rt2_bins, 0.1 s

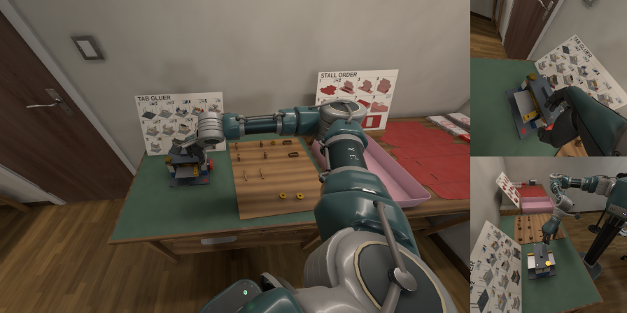R 550 -122 168, 2 1 -100, 98 21 2, 42, tips 15 18 124, 24 76 125, 6 75 125, -10 40 66, -21 39 59. Base. Head -30 47. Camera 123 -44 618, 59 -34 -73, -50 -86 0

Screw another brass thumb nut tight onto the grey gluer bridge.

0 115 114 126 128 129 136 141 128 128 128 128 128 128 128 128 128 128 128 128 128 128 128 128 128 128 128 128
